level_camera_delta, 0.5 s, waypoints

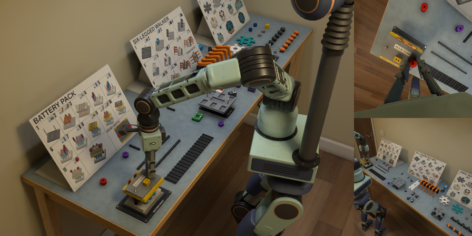R -84 1059 1083, 0 100 0, -26 0 96, 24. Base. Camera 1173, 0 61 79, 100 -1 0

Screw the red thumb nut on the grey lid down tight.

R501500500500627499489 B500500500
